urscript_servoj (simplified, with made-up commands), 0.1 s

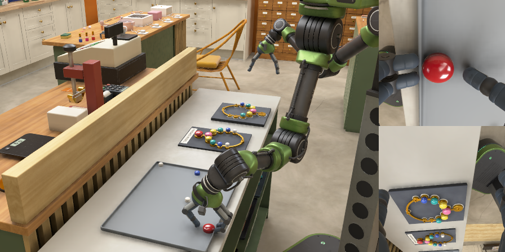R joints 9 42 76 35 -92 153, 700 -230 992, -14 22 -97, -84 -54 0, 126, tips 0 -75 146, 12 74 147, -12 74 147. L joints 102 16 92 36 -92 117, 39 721 829, -2 -2 -100, 84 54 -3, 47, tips 0 32 130, 12 -32 131, -12 -32 131. Torso joints 595. Base. Camera -711 1380 1608, 72 -57 -41, -62 -79 0
right: servoj([0.1620, 0.7283, 1.3292, 0.6166, -1.6138, 2.6721])
right: rq_move(0)
right: set_thumb([0.000, -0.075, 0.146])
right: set_index([0.012, 0.074, 0.147])
right: set_middle([-0.012, 0.074, 0.147])
left: servoj([1.7784, 0.2722, 1.6093, 0.6239, -1.5982, 2.0485])
left: rq_move(161)
left: set_thumb([0.000, 0.032, 0.130])
left: set_index([0.012, -0.032, 0.131])
left: set_middle([-0.012, -0.032, 0.131])
set_torso([0.595])
set_base([0.000, 0.000, 0.0000])

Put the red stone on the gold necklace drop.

left: servoj([1.7738, 0.2736, 1.6082, 0.6235, -1.5940, 2.0517])
left: rq_move(165)
left: set_index([0.012, -0.030, 0.131])
left: set_middle([-0.012, -0.030, 0.131])
set_base([0.000, 0.000, -0.0003])
